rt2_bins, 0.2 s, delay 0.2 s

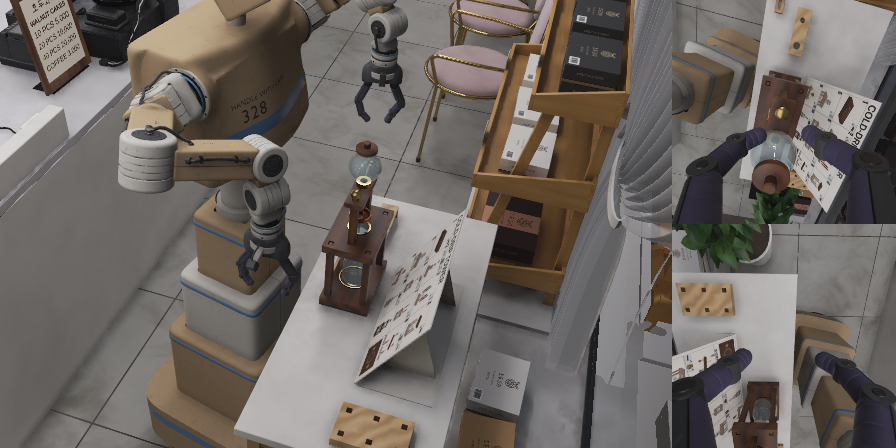R 322 -351 382, 0 0 -100, -98 -18 0, 59, tips 0 -39 146, 0 37 147. L 296 160 492, 0 -1 -100, 89 46 -1, 32, tips 0 25 146, 0 -24 146. Base. Camera 915 -1233 1483, -34 67 -66, 87 49 5

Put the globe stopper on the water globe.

0 128 128 128 128 128 128 135 128 128 128 128 128 128 121 161 126 128 128 128 189 128 128 128 128 128 128 128 128 128
